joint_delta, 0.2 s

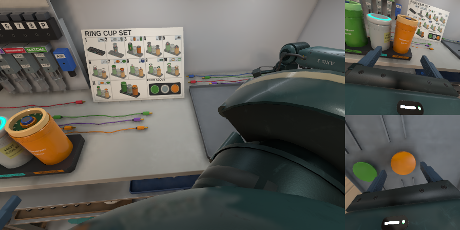R joints 85 124 -100 92 -88 76 -80, 127 -668 58, 0 0 -100, 73 -68 0, 91. L joints 48 72 -81 128 -55 -12 -62, 433 127 127, 65 -73 -18, -75 -67 0, 105. Torso joints 405. Base. Head -48 46. Camera 84 -60 484, 47 -52 -72, -74 -67 0

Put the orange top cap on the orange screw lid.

R499499500498499499500500 L500500500500501500500500 E500500
